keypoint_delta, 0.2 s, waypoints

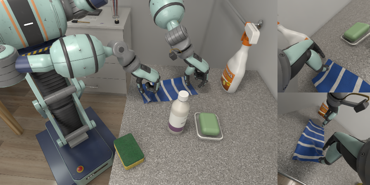R 39 481 508, 1 100 0, 100 -1 -5, 19, tips 15 24 125, 15 71 125, 7 44 74, -10 40 66. L 230 481 547, 0 100 -1, -97 0 25, 18, tips 15 -23 124, 16 -70 125, 6 -43 74, -10 -41 66. Camera 531, 0 70 72, 100 0 0

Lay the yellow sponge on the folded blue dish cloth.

R500463501503500500494500500t500499500i500500500m500500500r500500500 L499462499505500502497501504t500499500i500500500m500500500r500500500
